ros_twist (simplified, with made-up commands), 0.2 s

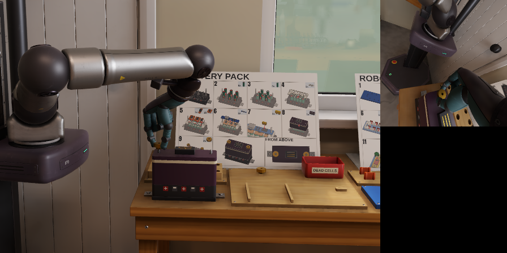R 383 -4 127, 0 0 -100, -86 51 0, 11, tips 15 27 124, 15 60 126, 7 45 63, -11 43 56, -22 41 51. Base. Camera 734 -1326 475, -20 96 -22, 98 20 1

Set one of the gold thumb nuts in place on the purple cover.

twist: {linear: {x: 0.001, y: -0.003, z: -0.007}, angular: {x: 0.00, y: 0.00, z: 0.00}}
gripper: {position: 0.000}
thumb: {thumb_x: 0.000, thumb_y: 0.000, thumb_z: 0.000}
index: {index_x: 0.000, index_y: 0.000, index_z: 0.000}
middle: {middle_x: 0.000, middle_y: 0.000, middle_z: 0.000}
ring: {ring_x: 0.000, ring_y: 0.000, ring_z: 0.000}
little: {little_x: 0.000, little_y: 0.000, little_z: 0.000}
cmd_vel: {linear: {x: 0.000, y: 0.000}, angular: {z: 0.00}}
